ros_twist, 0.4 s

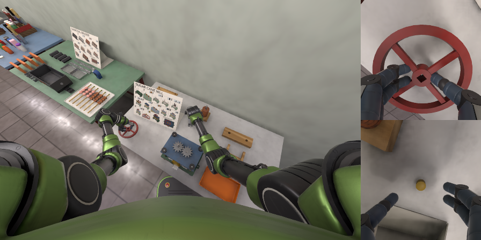R 615 -78 59, -1 1 -100, -100 -6 1, 75, tips 0 -47 145, 12 45 147, -12 45 146. L 534 419 67, 0 0 -100, 26 -96 0, 30, tips 0 23 144, 12 -24 146, -12 -24 146. Base. Head 0 60. Camera 103 2 954, 50 0 -87, 0 -100 0

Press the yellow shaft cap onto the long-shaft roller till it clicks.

right_twist: {linear: {x: 0.000, y: -0.001, z: -0.009}, angular: {x: 0.00, y: 0.00, z: 0.00}}
right_gripper: {position: 0.069}
right_thumb: {thumb_x: 0.000, thumb_y: 0.012, thumb_z: 0.000}
right_index: {index_x: 0.000, index_y: -0.011, index_z: 0.000}
right_middle: {middle_x: 0.000, middle_y: -0.013, middle_z: 0.000}
left_twist: {linear: {x: 0.000, y: 0.000, z: 0.000}, angular: {x: 0.00, y: 0.00, z: 0.00}}
left_gripper: {position: 0.015}
left_thumb: {thumb_x: 0.000, thumb_y: 0.000, thumb_z: 0.000}
left_index: {index_x: 0.000, index_y: 0.000, index_z: 0.000}
left_middle: {middle_x: 0.000, middle_y: 0.000, middle_z: 0.000}
cmd_vel: {linear: {x: 0.000, y: 0.000}, angular: {z: 0.000}}
head: {pan: 0.00, tilt: 0.00}
